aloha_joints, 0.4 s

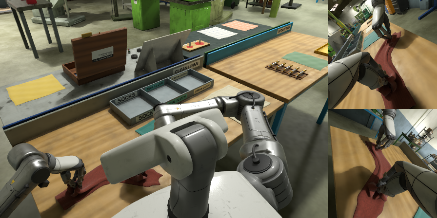R joints 68 55 -64 124 -115 60 -148, 466 -40 39, 0 0 -100, 59 81 0, 0, tips 17 44 135, 26 55 136, 5 53 136, -11 51 132. L joints 31 55 -24 133 79 -78 -5, 508 190 40, 0 0 -100, -34 94 0, 0, tips 17 -41 135, 26 -53 135, 9 -54 136, -11 -52 132. Torso joints 655. Base. Camera -125 123 755, 74 -34 -58, -43 -90 -1
[0.541, 0.968, -0.411, 2.325, 1.370, -1.369, -0.093, 0.00, 0.017, -0.041, 0.135, 0.026, -0.053, 0.135, 0.009, -0.054, 0.136, -0.011, -0.052, 0.132, 1.178, 0.955, -1.112, 2.162, -1.999, 1.047, -2.586, 0.00, 0.017, 0.044, 0.135, 0.026, 0.055, 0.136, 0.005, 0.053, 0.136, -0.011, 0.051, 0.132, 0.655, 0.000, 0.000, 0.000]

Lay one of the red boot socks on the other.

[0.527, 0.970, -0.413, 2.332, 1.363, -1.364, -0.094, 0.00, 0.022, -0.079, 0.116, 0.019, -0.033, 0.125, 0.006, -0.043, 0.130, -0.011, -0.052, 0.132, 1.172, 0.952, -1.116, 2.168, -2.013, 1.046, -2.578, 0.00, 0.022, 0.081, 0.116, 0.020, 0.036, 0.127, 0.006, 0.041, 0.129, -0.011, 0.051, 0.132, 0.655, 0.000, 0.000, 0.000]
